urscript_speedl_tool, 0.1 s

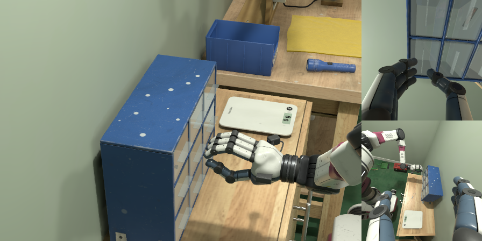R 302 328 1473, -35 57 -75, -93 -32 19, 126, tips 0 -75 145, 23 74 147, 0 74 147, -23 74 147. L 63 786 1027, -96 0 27, 0 100 0, 20, tips 0 20 144, 23 -18 147, 0 -18 147, -23 -18 147. Camera 1040, -1 56 83, 100 1 0

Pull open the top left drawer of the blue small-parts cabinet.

speedl(in_tool([0.000, 0.000, 0.000, 0.00, 0.00, 0.00]), a=5) # right
rq_move(0) # right
set_thumb([0.000, 0.000, 0.000]) # right
set_index([0.000, 0.000, 0.000]) # right
set_middle([0.000, 0.000, 0.000]) # right
set_ring([0.000, 0.000, 0.000]) # right
speedl(in_tool([-0.001, 0.005, 0.103, 0.00, 0.00, 0.00]), a=5) # left
rq_move(214) # left
set_thumb([0.000, 0.000, 0.000]) # left
set_index([0.000, 0.000, 0.000]) # left
set_middle([0.000, 0.000, 0.000]) # left
set_ring([0.000, 0.000, 0.000]) # left
